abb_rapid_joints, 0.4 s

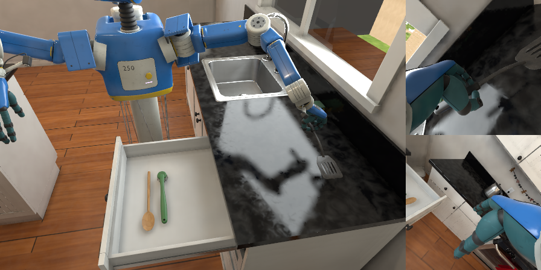R joints 23 110 -3 117 98 -67 34, 490 -367 1218, 0 0 -100, 100 0 0, 96, tips 15 -12 123, 21 106 124, 4 106 125. L joints 82 91 -107 79 71 -66 99, 526 657 997, -1 0 -100, -10 -100 0, 6, tips 17 -31 107, 18 -60 108, 7 -44 63. Torso joints 654. Base. Camera 1181 9 1681, -72 20 -66, 26 96 0
T_ROB_R: MoveAbsJ [22.9,110.3,-2.7,116.7,97.6,-66.6,33.9], vmax, fine, tool0;
T_ROB_R: g_MoveTo 96.0;
T_ROB_R: Set_thumb [15.1,-11.9,123.1];
T_ROB_R: Set_index [21.2,105.6,124.3];
T_ROB_R: Set_middle [4.1,106.2,125.3];
T_ROB_L: MoveAbsJ [82.3,90.8,-106.7,79.2,70.6,-66.0,99.2], vmax, fine, tool0;
T_ROB_L: g_MoveTo 5.8;
T_ROB_L: Set_thumb [17.3,-31.4,106.9];
T_ROB_L: Set_index [18.0,-60.0,108.3];
T_ROB_L: Set_middle [6.5,-44.5,62.6];
Set_torso [654.2];
Set_base [0.0,0.0,0.0];

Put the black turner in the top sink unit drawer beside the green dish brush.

T_ROB_R: MoveAbsJ [22.5,111.8,-3.2,116.7,98.6,-65.1,33.6], vmax, fine, tool0;
T_ROB_L: MoveAbsJ [82.9,91.6,-106.5,81.7,69.9,-67.4,100.8], vmax, fine, tool0;
T_ROB_L: g_MoveTo 0.0;
T_ROB_L: Set_thumb [17.5,-35.7,104.1];
T_ROB_L: Set_index [19.2,-51.7,104.4];
T_ROB_L: Set_middle [6.6,-44.5,62.5];
